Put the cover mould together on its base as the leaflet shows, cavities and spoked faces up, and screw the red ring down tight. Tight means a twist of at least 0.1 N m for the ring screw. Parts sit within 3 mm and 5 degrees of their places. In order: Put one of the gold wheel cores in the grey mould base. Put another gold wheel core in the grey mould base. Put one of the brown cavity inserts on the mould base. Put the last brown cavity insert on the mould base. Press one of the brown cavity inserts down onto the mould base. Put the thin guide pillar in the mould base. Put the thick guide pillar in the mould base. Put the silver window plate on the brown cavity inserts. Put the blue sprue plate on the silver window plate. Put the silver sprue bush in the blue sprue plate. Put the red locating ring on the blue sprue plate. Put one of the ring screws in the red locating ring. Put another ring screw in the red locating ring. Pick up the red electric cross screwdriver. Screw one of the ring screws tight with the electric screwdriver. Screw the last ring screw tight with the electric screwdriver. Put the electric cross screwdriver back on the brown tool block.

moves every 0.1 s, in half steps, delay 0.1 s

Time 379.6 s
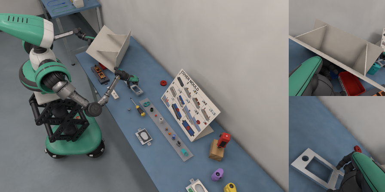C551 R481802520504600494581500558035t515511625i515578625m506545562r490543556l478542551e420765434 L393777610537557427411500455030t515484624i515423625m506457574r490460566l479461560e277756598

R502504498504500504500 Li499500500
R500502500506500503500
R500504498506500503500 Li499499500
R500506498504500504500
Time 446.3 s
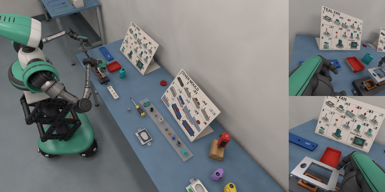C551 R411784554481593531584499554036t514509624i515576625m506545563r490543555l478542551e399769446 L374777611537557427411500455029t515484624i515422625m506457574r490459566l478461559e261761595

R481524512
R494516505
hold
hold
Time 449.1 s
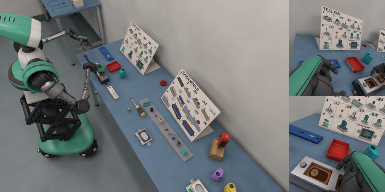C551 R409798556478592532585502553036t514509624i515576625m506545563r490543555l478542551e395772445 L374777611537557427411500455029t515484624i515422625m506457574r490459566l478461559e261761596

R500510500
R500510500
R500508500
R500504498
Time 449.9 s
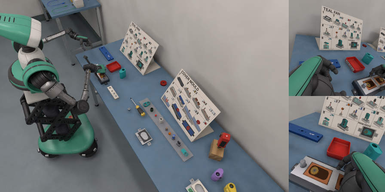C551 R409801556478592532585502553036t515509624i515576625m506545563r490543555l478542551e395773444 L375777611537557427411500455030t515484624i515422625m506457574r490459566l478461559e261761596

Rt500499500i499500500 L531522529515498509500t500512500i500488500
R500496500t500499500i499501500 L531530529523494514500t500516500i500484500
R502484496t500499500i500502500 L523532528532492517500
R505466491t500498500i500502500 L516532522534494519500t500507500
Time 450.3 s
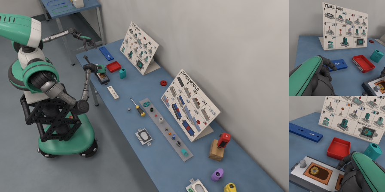C551 R409800556478592531585502553040t514507624i514578625m506545563r490543555l478542551e395773445 L381783616534568435412499453051t515498624i515407626m506457574r490459566l478461559e266760600

R509442485t500496500i500505500m500500501 L533526531536494519500
R516430474502500502500t500492500i500513500m500499505r500499502l500499504 L559522542534494519500
R533442450511498507500i501512500m500499506r500498506l500499503e518470442 L577512551528494517500
R551466423517498512500t501498500m500500506r500496506l501498506 L581508550524494516500
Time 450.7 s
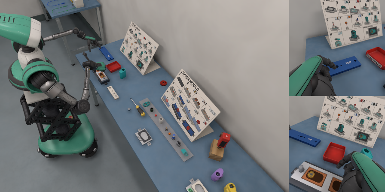C551 R411789553478592533585501553050t514501625i514587626m506544566r490543557l478541553e397771443 L389789624527585454414500450057t515503624i515404625m506457574r490459566l478461559e274758604

R559482406522496516500t501502500m500500506r500498506l501499504 L575502543519494512500
R560486399524494518500i500501500m500500505r500500504l500500503 L562500534517496508500
R560488401524494518500m500500504r500501503l500500502 L545500528513498505500
R559488404524496518500r500500502 L534500521508498503500
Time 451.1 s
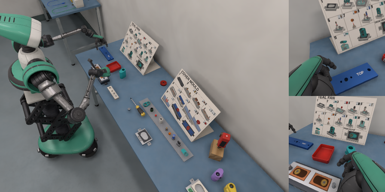C551 R424784532466581547583502556052t515501625i515592625m506544573r490540564l478540558e396757414 L404790634521592466415500447057t515503624i515404625m506457574r490459566l478461559e295758607

R559488404524496518500r500500502 L519500512
R559488406524496518500l500500501 L508500503502498502500
R557488412522498516500 L500500500
R552488420520498514500
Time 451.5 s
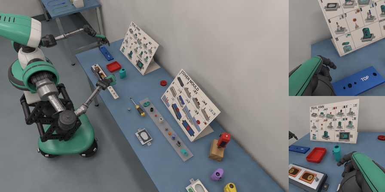C551 R434781515458570558582501558052t515501625i515592625m506544574r490540566l478539559e393743401 L406790635520593468416500446057t515503624i515404625m506457574r490459566l478461559e298757607

R544490433517498512500
R535492444515496511500
R526494457511496509500
R519494468509498505500e488516499
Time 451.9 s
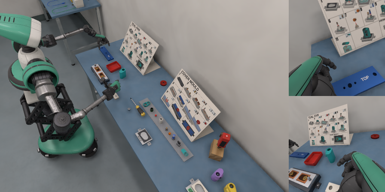C551 R442778502453560565581500559052t515501625i515592625m506544574r490540566l478539560e388741396 L406790635520593469416500446057t515503624i515404625m506457574r490459566l478461559e298757607

R508496483504498504500
R501498494
hold
hold
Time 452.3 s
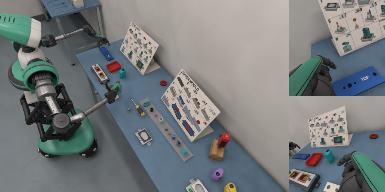C551 R443777499451557566580500560052t515501625i515592625m506544574r490540566l478539560e386743396 L406790635520593469416500446057t515503624i515404625m506457574r490459566l478461559e298757607

hold
hold
hold
R498500502
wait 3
L503512494
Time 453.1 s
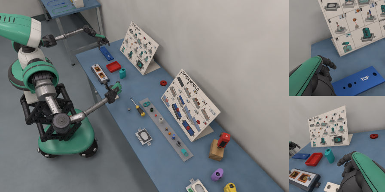C551 R443777499451557566580500560052t515501625i515592625m506544574r490540566l478539560e386743396 L406790635520593469416500446057t515503624i515404625m506457574r490459566l478461559e298757607

L507528489
L510542483
L512546483500500498500
L512544483
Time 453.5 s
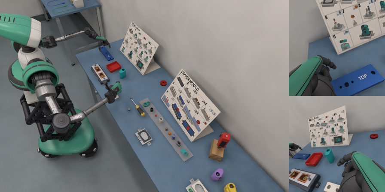C551 R443777499451557566580500560052t515501625i515592625m506544574r490540566l478539560e386743396 L408796633520593468416500446057t515503624i515404625m506457574r490459566l478461559e298759606

L509536487t500497500i500503500
L507524489t500495500i500505500
L503518492t500495500
L502510496t500495500i500504500
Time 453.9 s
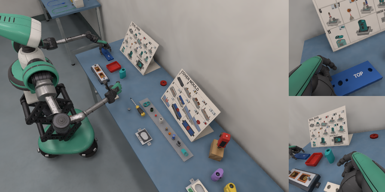C551 R443777499451557566580500560052t515501625i515592625m506544574r490540566l478539560e386743396 L410803630520593468416500446050t515498624i515409625m506457574r490459566l478461559e300762603

Lt500495500i500505500
Lt500495500i500505500
Lt500495500i500505500
Lt500496500i500505500
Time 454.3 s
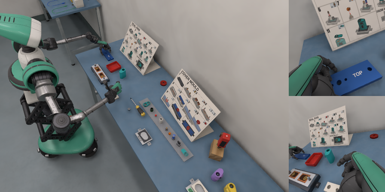C551 R443777499451557566580500560052t515501625i515592625m506544574r490540566l478539560e386743396 L410804630521593468416500446042t515492624i515414625m506457574r490459566l478461559e300762603

Lt500496500i500505500
Lt500501500i500505500
Li500505500
Li500505500
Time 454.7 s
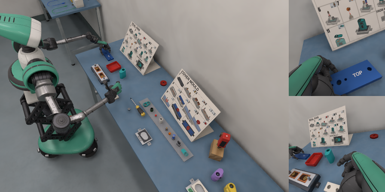C551 R443777499451557566580500560052t515501625i515592625m506544574r490540566l478539560e386743396 L410804630521593468416500446039t515493624i515421626m506457574r490459566l478461559e300762603

Lt500499500i500501500
Lt500491500i500508499m500500499r500500499l501500499
Lt501483499i501515498m500500497r500500497l501500497
Lt501479498i502520496
Lm500500497r500500497l501500497
Lt501478497i502522495m500500497r500500497l501500497
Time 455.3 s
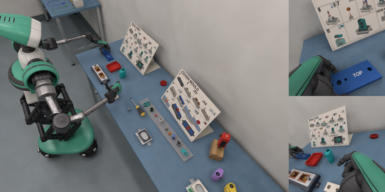C551 R443777499451557566580500560052t515501625i515592625m506544574r490540566l478539560e386743396 L410804630520593468416500446036t515490624i515422625m506457572r490459563l479461557e300762603

Li502521496m500500497
Lm500500497r500500497l500500498
L500496500
L498482498m500500497r500499497l500499498
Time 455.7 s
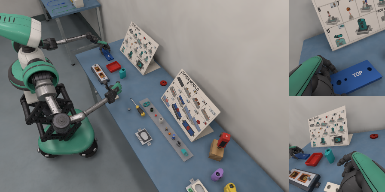C551 R443777499451557566580500560052t515501625i515592625m506544574r490540566l478539560e386743396 L410804630520593468416500446035t515490624i515423625m506457568r490460560l479461554e300762603

L493464493
L481448474m500500497
L465440451m500499498r499499498l500499499
L453438430
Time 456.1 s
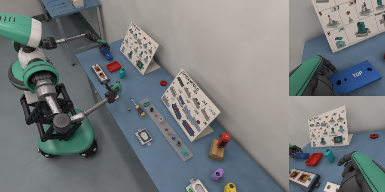C551 R443777500451557566580500560052t515501625i515592625m506544574r490540566l478539560e386743396 L408799628520593468416500446035t514489624i515422625m506457565r490459558l479460552e297762604

L446438419500502500500
L449442409500502500500m500499499r500498499l500499499
L458446404
L484456397500502500500
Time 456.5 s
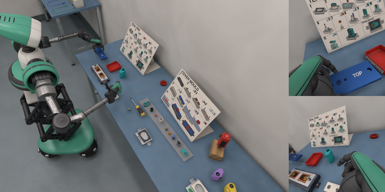C551 R443777500451557566580500560052t515501625i515592625m506544574r490540566l478539560e386743396 L397786610521593469416501446036t514489624i515422625m506455563r490457556l478459551e282759605

L510470395
L535482392
L550492395
L552496392500502502500
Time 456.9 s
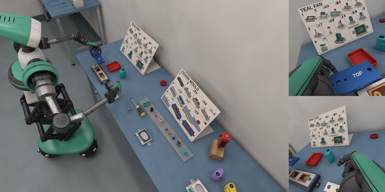C551 R443777499451557566580500560052t515501625i515592625m506544574r490540566l478539560e386743396 L398781592520593470415501447036t514489624i515422625m506455563r490457556l478458550e286763603

L544498393
L530496397502502500500
L518496404
L508500417
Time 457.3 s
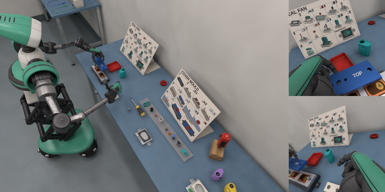C551 R443777500451557566580500560052t515501625i515592625m506544574r490540566l478539560e386743396 L406781570519593470415501447036t514489624i515422625m506455563r490457556l478458550e300769596

L501504432
L498514456e509508487
L497518474
L497514492
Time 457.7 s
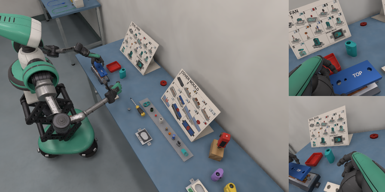C551 R443777499451557566580500560052t515501625i515592625m506544574r490540566l478539560e386743396 L407783556520593470415501448036t514489624i515422625m506455563r490457556l478458550e305773591

hold
L500498500
hold
Lt503479498
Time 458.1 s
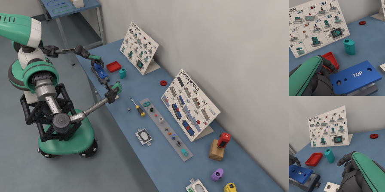C551 R443777499451557566580500560052t515501625i515592625m506544574r490540566l478539560e386743396 L407785555520593470415501448036t514489624i515422625m506455563r490457556l478458550e304773590

L496498504
L493502511500496498500
L491508513498496496500
L493510511498496496500
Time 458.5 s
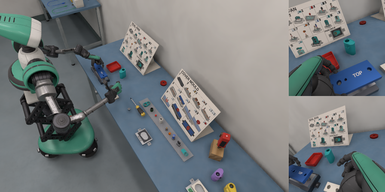C551 R443777499451557566580500560052t515501625i515592625m506544574r490540566l478539560e386743396 L407786556520593470415501447036t515490625i515422625m506455563r490457556l478458550e303773591

L495510507
hold
hold
hold
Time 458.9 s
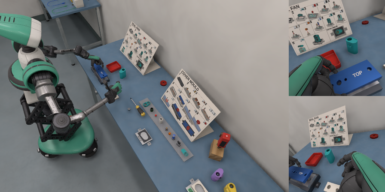C551 R443777499451557566580500560052t515501625i515592625m506544574r490540566l478539560e386743396 L406788558522593469416502445036t515490625i515423625m506455563r490457556l478458550e300774591

hold
hold
L500498500502502502500
L500502500
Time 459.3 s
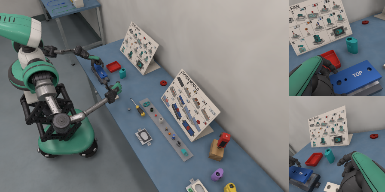C551 R443777499451557566580500560052t515501625i515592625m506544574r490540566l478539560e386743396 L406788557522593470416502445036t515490625i515423625m506455563r490457556l478458550e300774591

L500506500
L498508500
L498508500
L498510500
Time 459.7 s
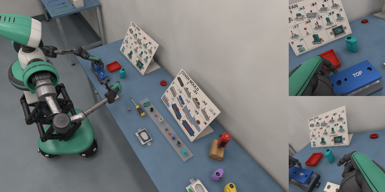C551 R443777499451557566580500560052t515501625i515592625m506544574r490540566l478539560e386743396 L406789557521593470416502446036t515490625i515423625m506455563r490457556l478458550e300774591

L498510500
L498510500
L500508500
L500508500
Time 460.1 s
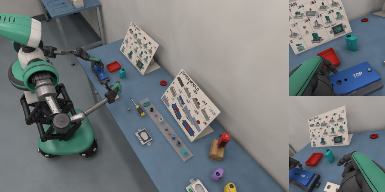C551 R443777499451557566580500560052t515501625i515592625m506544574r490540566l478539560e386743396 L406792558521593470416502446036t515490625i515423625m506455563r490457556l478458550e299774590

L500508500
hold
hold
hold
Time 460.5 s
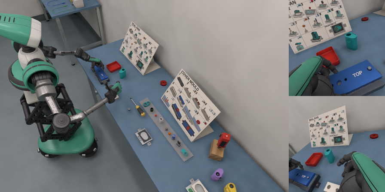C551 R443777499451557566580500560052t515501625i515592625m506544574r490540566l478539560e386743396 L406794558521593470416502446036t515490625i515423625m506455563r490457556l478458550e298774590

R511504485500502500500t500505500i500495500 L500500498t500489499i501511499
R525510469498502498500t500511500i500489500 Lt499500500i500500501
R541518450498502498500t500511500i500488500 Lt500501500i500499500
R556522436498502498500t499500500i500499500 L498496500t500502500i500499500
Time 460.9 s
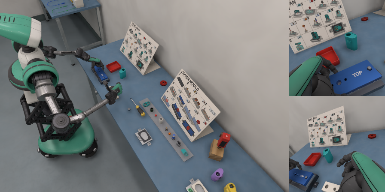C551 R445778497452558566581500559044t515506625i515587625m506544574r490540566l478539560e386743396 L406794558521593470416502446037t515490625i514421626m506455563r490457556l478458550e298774590

R567528425496504498500t500506500i500494500m500500499r500500499l501500499 L496482502t500502500i500499499
R572528418496504496500t500501500i500497500m499500500r499500500l501500500e509508511 L495462507t500503500i500498500
R572530414496504496500t500503500m500500501e518506516 L490438517t500507500i500490500m500501504r500502504l500501503
R572530416496504496500i500498500m500500501 L481426530496502498500t500508500i500488500m500501506r500501503
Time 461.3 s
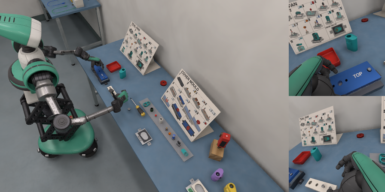C551 R460784479455560566582500557033t515513625i515579626m506544574r490540566l479539559e387747398 L405789558521593470416502446042t515493625i514418626m506455563r490457556l478458551e299773592

R569530423496504496500t501508499i501491499m500500498r500500498l500500499 L462446562485504493500t501504500m500500506r500502507l501502506
R563528429496504496500t500501500i500500499m500500499r501500500l500499500 L447476590475506486500i501497500m500500506r500501504l500501503
R554522440496504498500t500501500i500502500 L434494607470506483500m500501505r500500504
R545516449496502498500m500500501r500500501l500500501 L433496609470506483500m500501504r500500502l500500502
